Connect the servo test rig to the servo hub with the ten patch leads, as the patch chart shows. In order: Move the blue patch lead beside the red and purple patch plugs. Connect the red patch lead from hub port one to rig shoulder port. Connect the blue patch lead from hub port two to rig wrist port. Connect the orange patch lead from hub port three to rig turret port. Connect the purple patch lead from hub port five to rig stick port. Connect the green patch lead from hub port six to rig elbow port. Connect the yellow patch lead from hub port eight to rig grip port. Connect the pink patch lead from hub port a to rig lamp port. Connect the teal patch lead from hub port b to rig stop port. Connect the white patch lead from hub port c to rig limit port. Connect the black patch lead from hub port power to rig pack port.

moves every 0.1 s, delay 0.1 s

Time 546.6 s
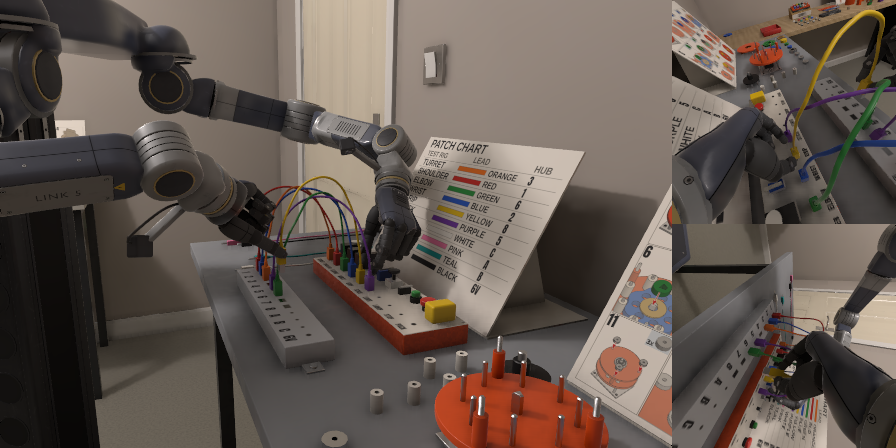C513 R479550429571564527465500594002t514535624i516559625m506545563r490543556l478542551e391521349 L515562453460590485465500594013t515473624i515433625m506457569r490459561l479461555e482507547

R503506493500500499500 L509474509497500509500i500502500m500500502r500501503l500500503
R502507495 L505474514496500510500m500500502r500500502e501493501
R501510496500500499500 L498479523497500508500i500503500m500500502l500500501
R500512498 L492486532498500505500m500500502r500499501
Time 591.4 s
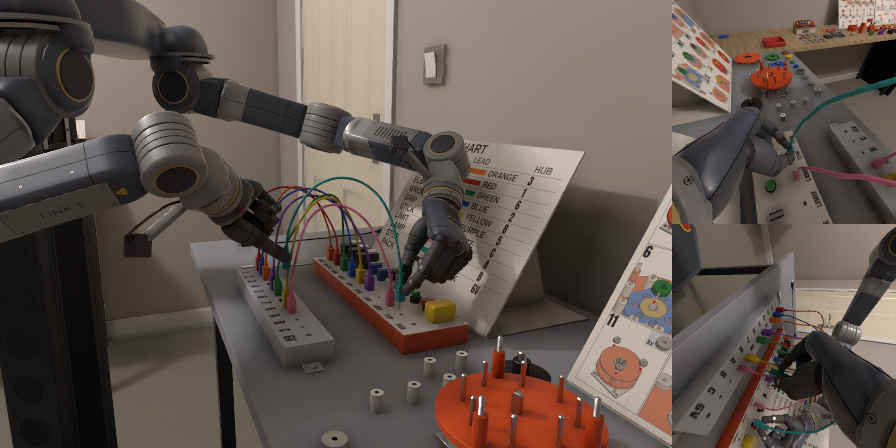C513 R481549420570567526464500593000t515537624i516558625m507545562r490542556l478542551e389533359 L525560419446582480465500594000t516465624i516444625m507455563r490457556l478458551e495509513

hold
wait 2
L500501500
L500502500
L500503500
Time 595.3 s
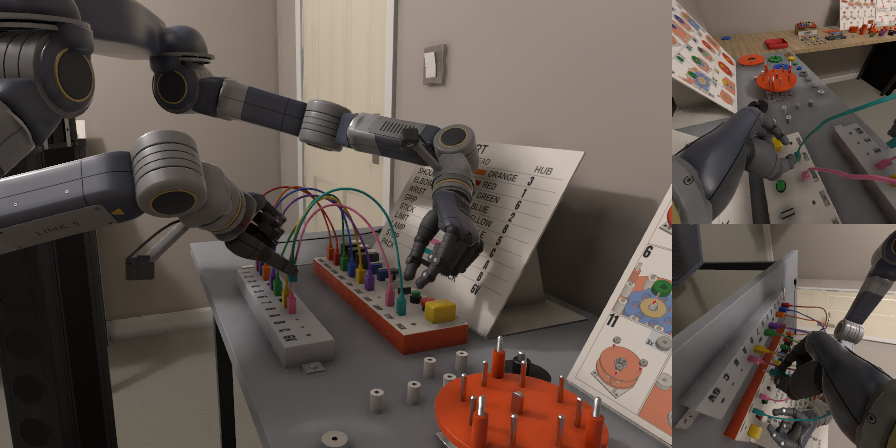C513 R484552415572564527464500593000t515537624i516558625m507545562r490542556l478542551e387536361 L530555421447582480465500594008t516469624i516437625m507457569r490460561l478459554e495507510

R500510498 L493483528m500500502r500500502l501501503
R500513500 L489489533m500500502r500500502
R500514501 L487493534m500499502r500500502l500500502
R499511501e499502502 L489497527r500500502
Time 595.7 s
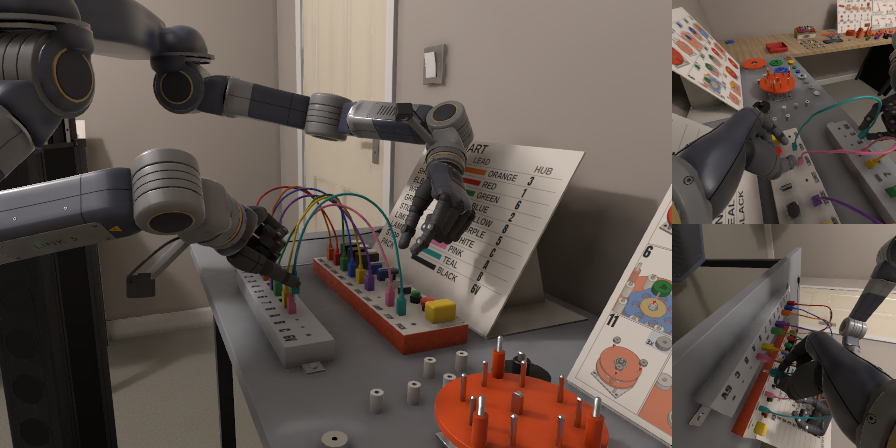C513 R485556414573563527465500594000t515537624i516558625m507545562r490542556l478542551e386538363 L528547432447582480465500594008t515471625i515437625m507458572r490460564l479461558e497504525

R499507501e499500500 L493498517r500500502
R499503500 L496498508m499499501
R499501500
hold
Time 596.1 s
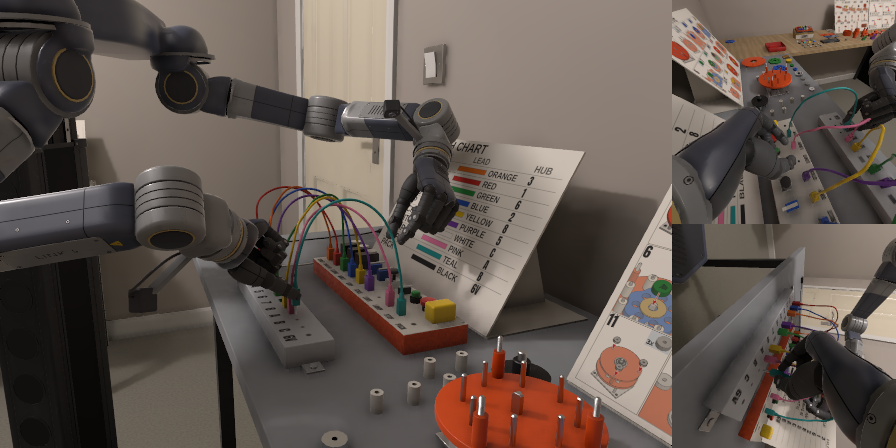C513 R485560414573563527465501594000t515537624i516558625m507545562r490542556l478542551e385538364 L525546440447582480465500594009t515471625i515437625m507457573r490460566l478461559e495505535

Lm500500501
hold
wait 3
R500501500502499500500
R501503500504499501500
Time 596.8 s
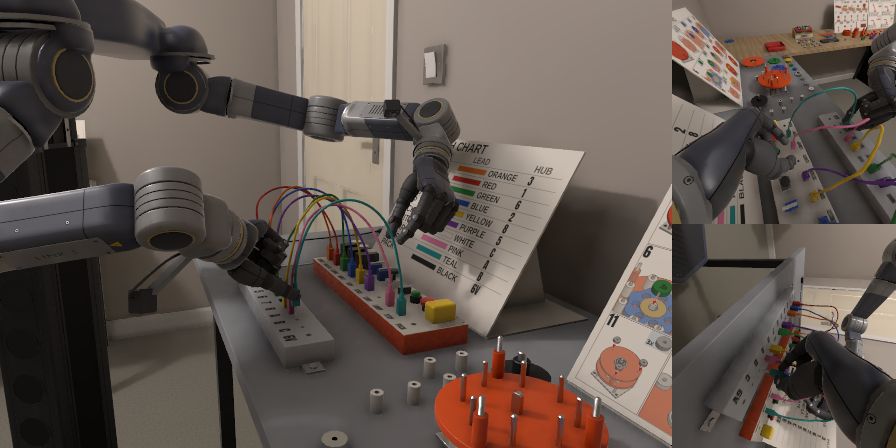C513 R485560414573563527465500594000t515537624i516558625m507545562r490542556l478542551e385538364 L525546440446582480465500594009t515471625i515437625m506457574r490460566l478461559e495505534

R501504500
R500504500
R499505500
R499505500
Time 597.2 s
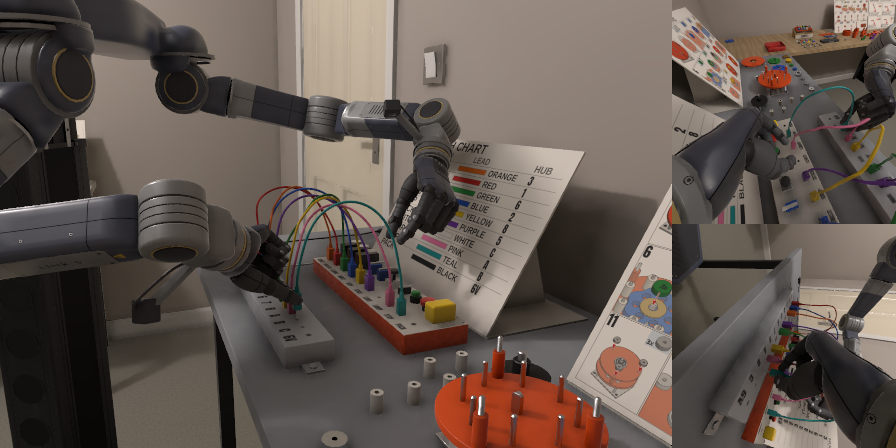C513 R485562414572563530464497593000t515537624i516558625m507545562r490542556l478542551e386539365 L525546440446582480465500594009t515471625i515437625m506457574r490460566l478461559e495505534

hold
hold
R500501501
hold
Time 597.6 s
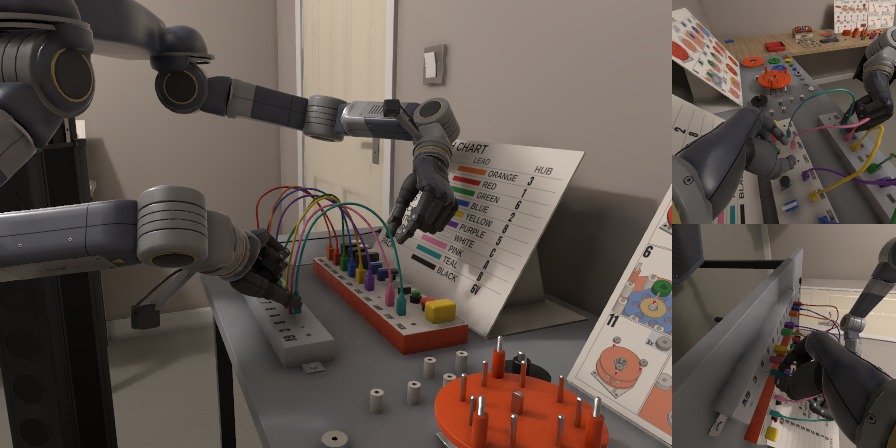C513 R485563413572563530464497593000t514537624i516558625m507545562r490542556l478542551e386540366 L525546440446582480465500594009t515471625i515437625m506457574r490460566l478461559e495505534

hold
hold
R500502499
R501504498t503519493i503481492m500500501r500501500
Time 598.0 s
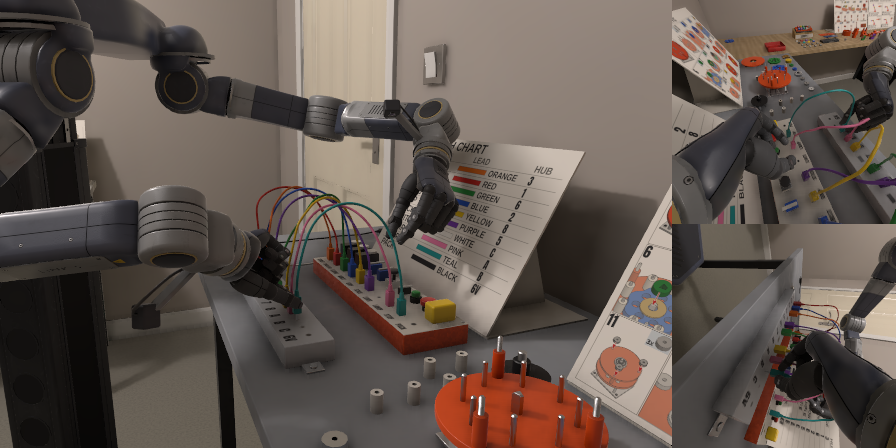C513 R485563414572563530465497593000t514537624i516558625m507545562r490542556l478542551e386540366 L525546440446582480465500594009t515471625i515437625m506457574r490460566l478461559e495505534

R501506498t504521492i504479491
R501507499t504521491i504478490
hold
R500504499
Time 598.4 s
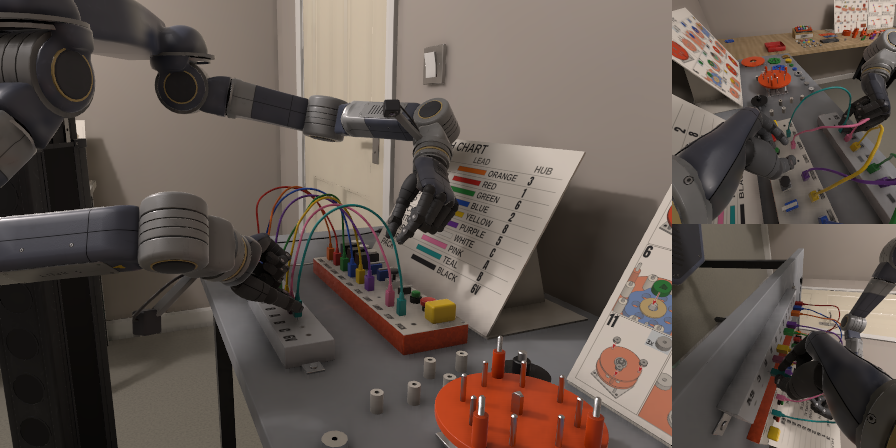C513 R485564413572563530464496593000t514538624i516558625m507545563r490543556l478542551e386540366 L525546440446582480465500594009t515471625i515437625m506457574r490460566l478461559e495505534

Rt504520492
hold
hold
hold
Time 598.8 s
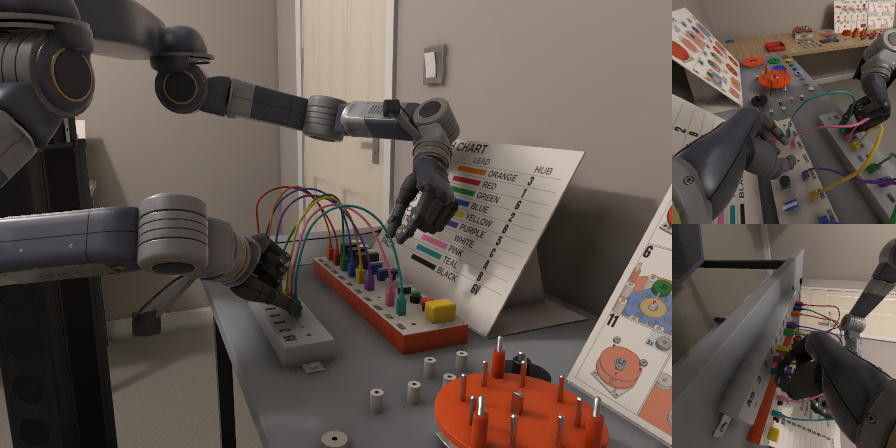C513 R485564413572562530464496593000t514538623i518558625m507545563r490543556l478542551e386540366 L525546440446582480465500594009t515471625i515437625m506457574r490460566l478461559e495505534

R502505498
R503506497
R503508497
R503510497t506520492m500500499
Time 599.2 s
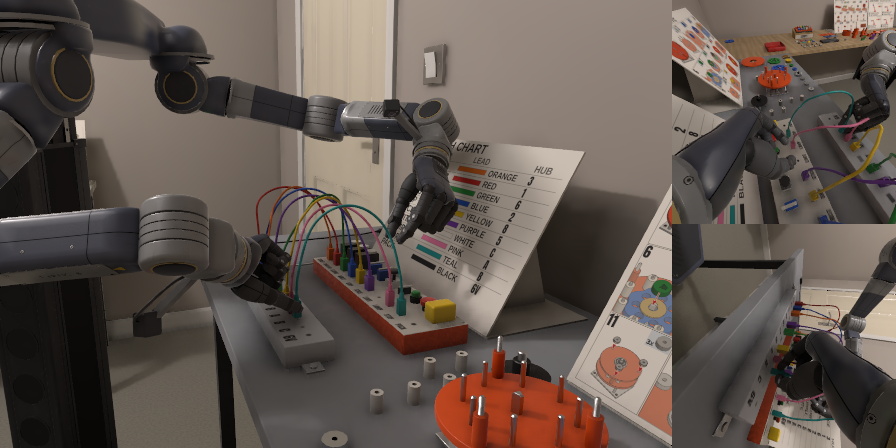C513 R485564413572562530464496593000t514538623i518558625m507545563r490543556l478542551e386541366 L524546440446582480465500594009t515471625i515437625m506457574r490460566l478461559e495505534

R503511497
R503510497499501500500
R502510496t504520491
hold
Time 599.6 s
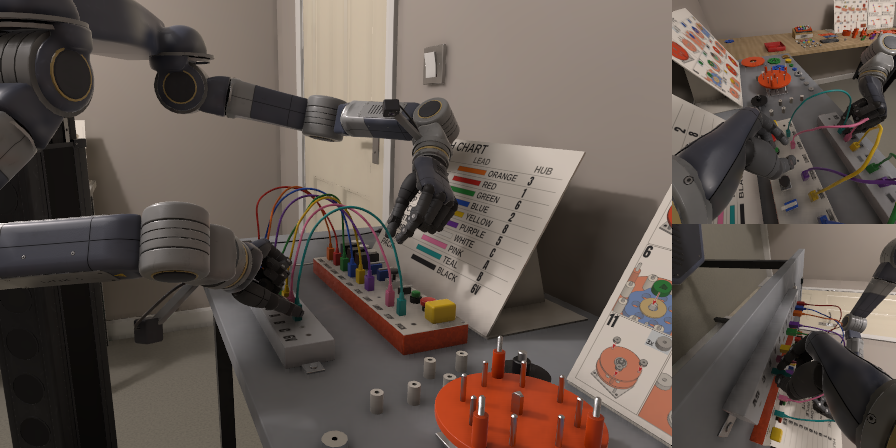C513 R486566413572562531464496593000t514539623i518558625m507545562r490543556l478542551e386541367 L524546440447582480465500594009t515471625i515437625m506457574r490460566l478461559e495505534

R503508497
hold
R502506498t504514495i501482493
R501503500t502505499i500493498 L500500500
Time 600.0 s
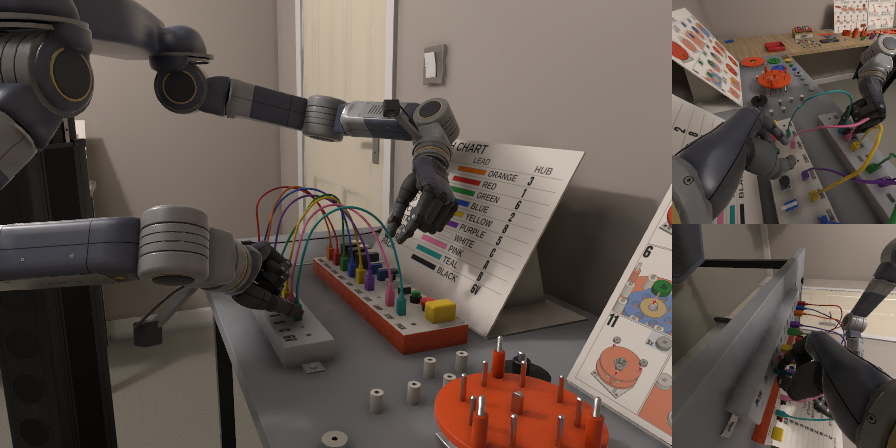C513 R486566413572562531464496593000t512540622i518560625m507545562r490543556l478542551e386541367 L524546440446582480465500594009t515471625i515437625m506457574r490460566l478461559e495505534

R499500502t500499500i500501500
R496498503t500499500i500502500
R494497503e496496498
R493496502
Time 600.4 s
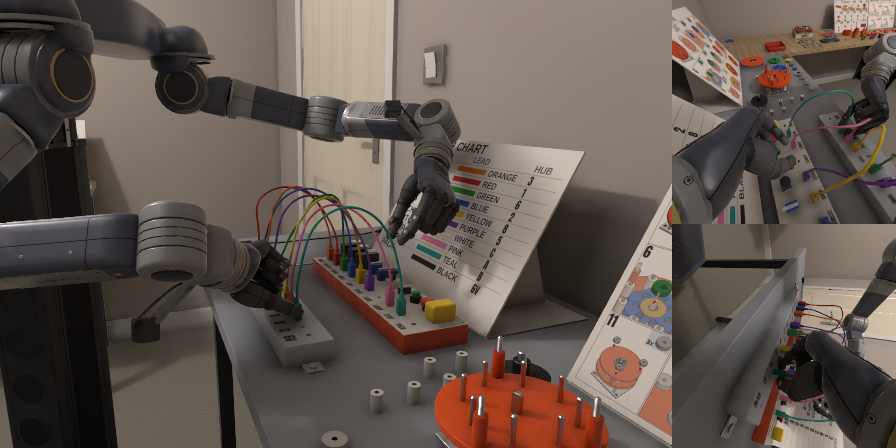C513 R485566413572563529465497594002t511536623i518561625m507545562r490543556l478542551e385541367 L525547440446582480465500594009t515471625i515437625m506457574r490460566l478461559e495505534

R493496502t501502499i500499500
R495498502t501503499
hold
hold
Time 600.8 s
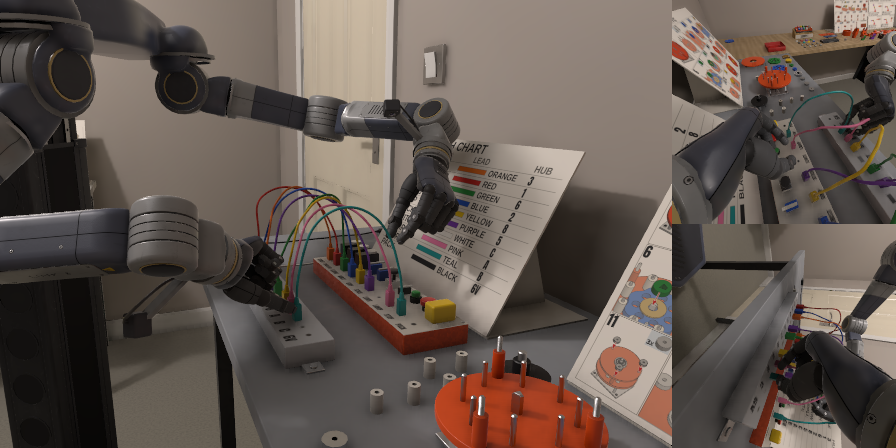C513 R483565413572563529465497594000t512538622i518561625m507545562r490543556l478542551e383540367 L525546440446582480465500594009t515471625i515437625m506457574r490460566l478461559e495505534

hold
R498497500499500501500 L497499505500500498500e500495506
R496493500499500503500t500499500 L495499510501500496500e499494512
R494488500497500506500t501497501m500499503r500499502l500499502 L493499517503500493500
R491484500495500509500t502495501i499501500m500498507r500497504l500499503 L490499524504500490500
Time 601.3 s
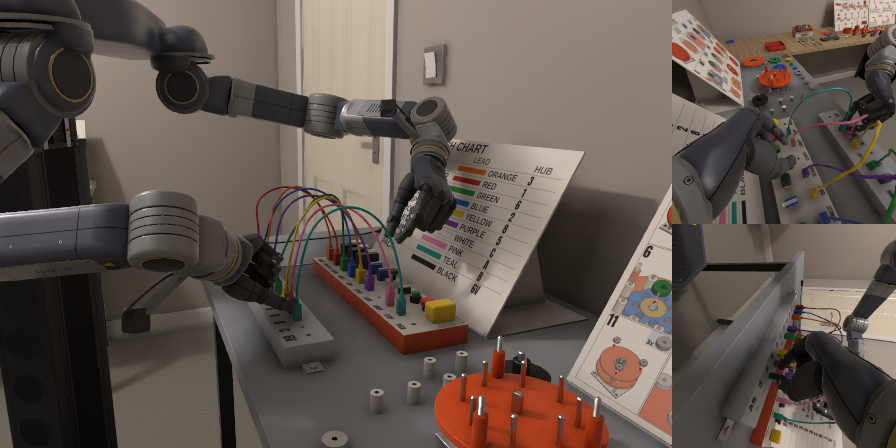C513 R482564413571565529465497594000t512538622i518560625m507545562r490543556l478542551e383539366 L524546442449584481465500594009t515471625i515437625m506457574r490460566l478461559e495504537

R488480503494500512500t502495501i498501500m500499508r500498506l501498506 L488498530504500488500
R486479508493500514500t502494501i498503500m499499507r500499505 L486498534505500486500e487487538
R485480518493500514500m499500505r500500504l500500503 L485499536506500485500e485484537
R485483528493500515500i499502500m500500502l500500502 L485499536506500485500e483482535
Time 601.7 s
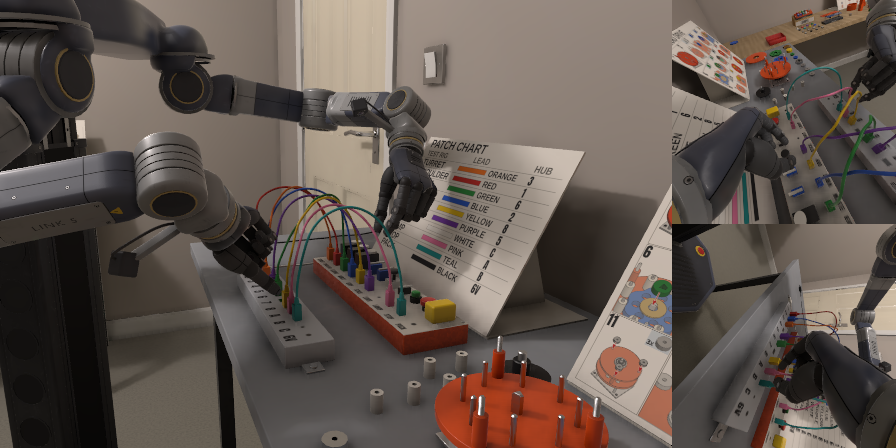C513 R477556414558578522465499594005t514533623i516562625m507543571r490540562l479540556e389530357 L520546454465593487465500594009t515471625i515437625m506457574r490460566l478461559e490500553

R485487537493500515500m500500502r500500502l500500502e546477481 L485499535505500485500e480482533
R485489544494500515500m500500501r500500502e556478487 L486499535505500486500e478483531
R485490547495500515500e564481495 L486499535506500486500
R485491549495500516500e572483504 L485499535506501485500
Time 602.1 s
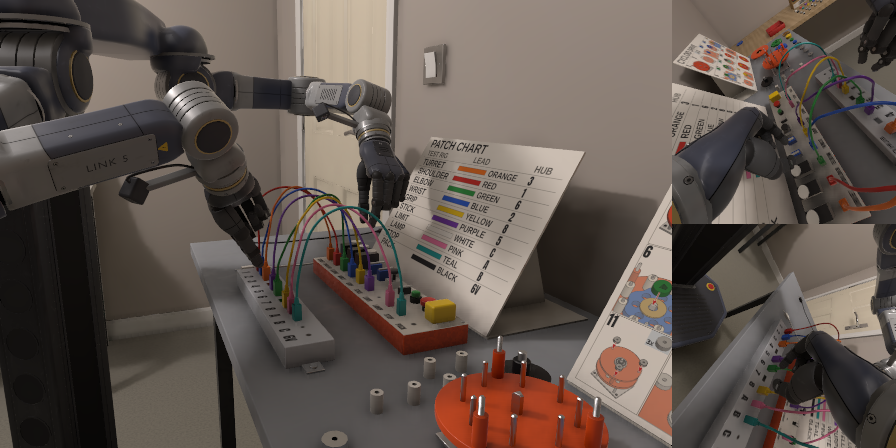C513 R470551429538591513465501594008t515530624i515564625m506543574r490540565l478540559e408520349 L515546470487599495465500593009t515471625i515437625m506457574r490460566l478461559e481491568

R484491549495501516500e574483514 L485500535506501485500
R485491548495501515500e572484525 L486500535506500486500
R485491548495500515500e568486533 L486500534506500486500
R484492549495500516500e563487541 L485500534505500485500
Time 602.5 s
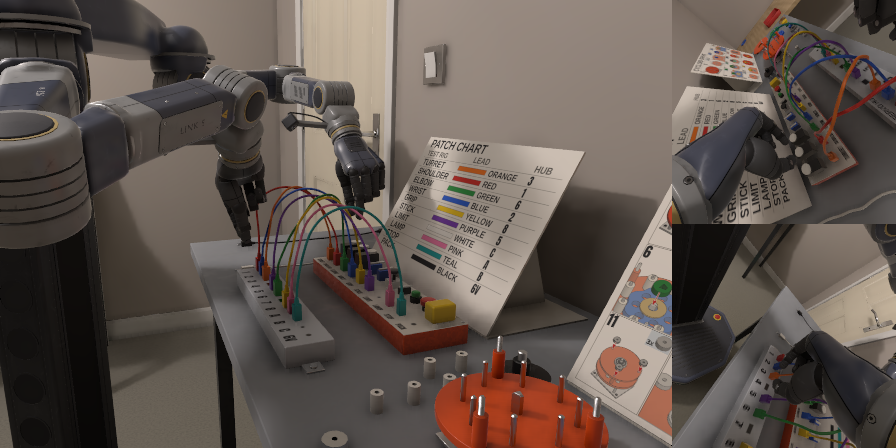C513 R463547450515599505465501594008t515530624i515564625m506543574r490540566l478540559e441512354 L509546486510599504465500594009t515471625i515437625m506457574r490460566l478461559e468484581

R484492549495500516500 L485500535505500485500
R485492548495500515500 L486501534506500485500
R488496545495500515500 L488503531506500486500
R493501542495500515500e528499548 L492506528505501486500
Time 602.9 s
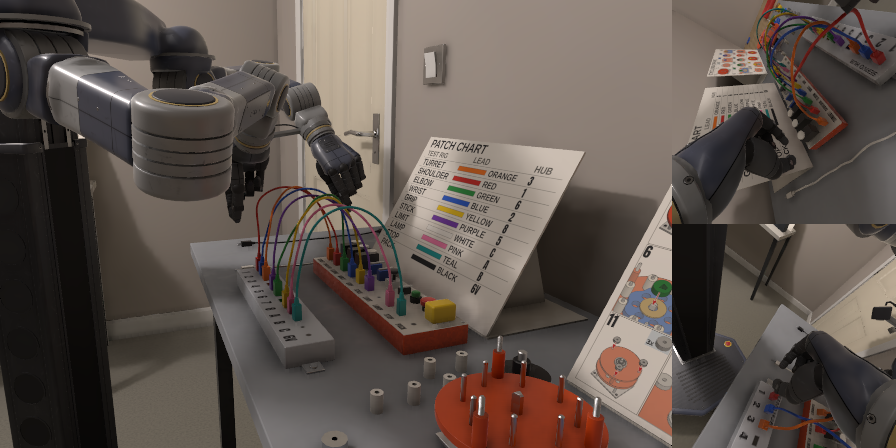C513 R455544471491599496465500594008t515530624i515564625m506543574r490540566l478540559e466507375 L504546502533594512465500594009t515471625i515437625m506457574r490460566l478461559e450482591

R503510536495501515500 L500512523505503485500
R513519529495501515500 L507517517505504485500
R522528523495500515500 L513522512505505486500
R528534519495500515500 L517525509505505486500
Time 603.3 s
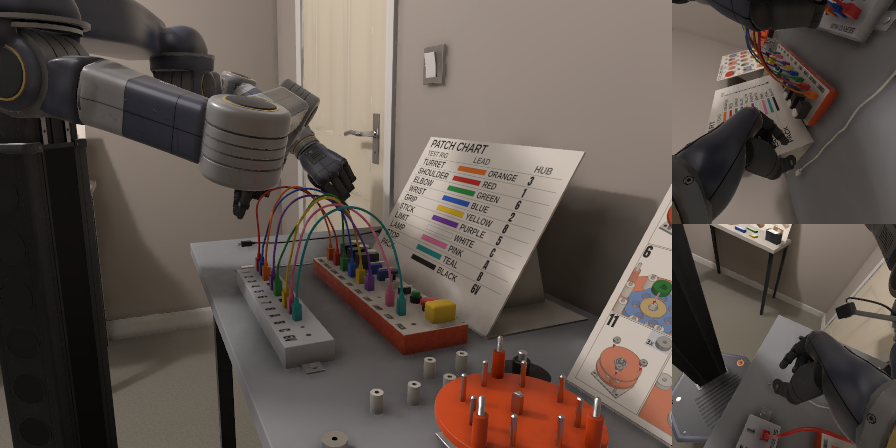C513 R456548488468594488465500594008t515530624i515564625m506543574r490540566l478540559e475510394 L505551513553583517469501595009t515471625i515437625m506457574r490460566l478461559e434491595

R528533516495500514500 L516524507504505487500
R524528513496500511500e502508534 L513520505504504489500
R517519509497500507500 L508514503503503492500
R510512505498500504500 L504508502501502495500
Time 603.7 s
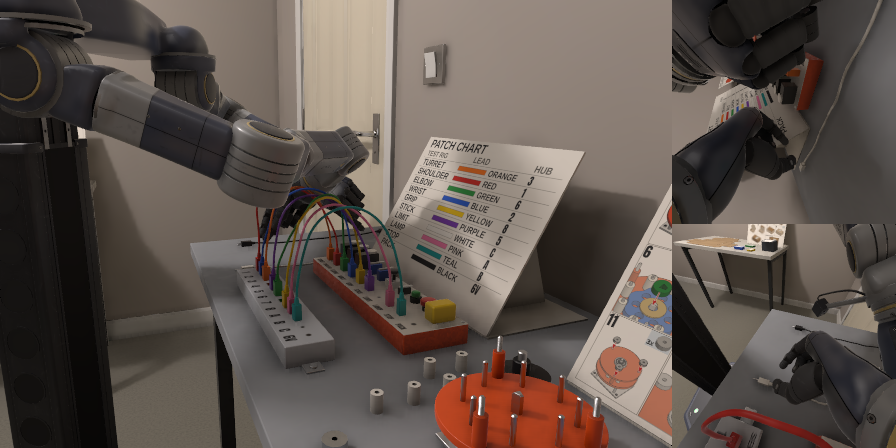C513 R467561495448583480464500593008t515530624i515564625m506543574r490540566l478540559e476516411 L513561516569570517476500597009t515471625i515437625m506457574r490460566l478461559e428507594

R504505501 L502503501501501498500
hold
hold
R499500500
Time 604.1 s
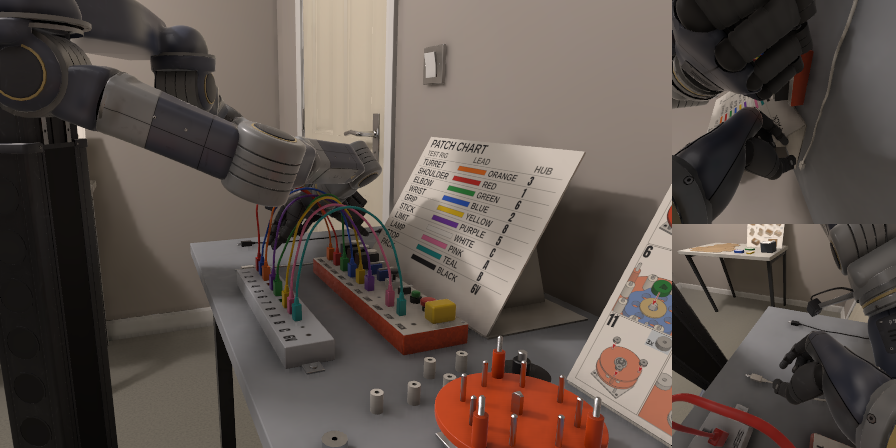C513 R470564497445581479464500593008t515530624i515564625m506543574r490540566l478540559e476517415 L514563517573567517478500597009t515471625i515437625m506457574r490460566l478461559e427509593

R499500500
hold
hold
hold
R499499498 L499499498
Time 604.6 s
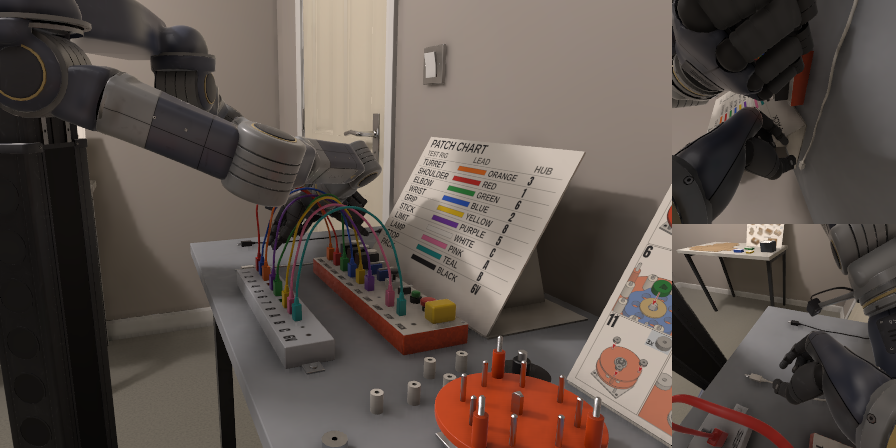C513 R470565497445581479464500593008t515530624i515564625m506543574r490540566l478540559e476517415 L514563517572567517478500597009t515471625i515437625m506457574r490460566l478461559e427509593

R499499497
R499500498 L499499498
hold
hold
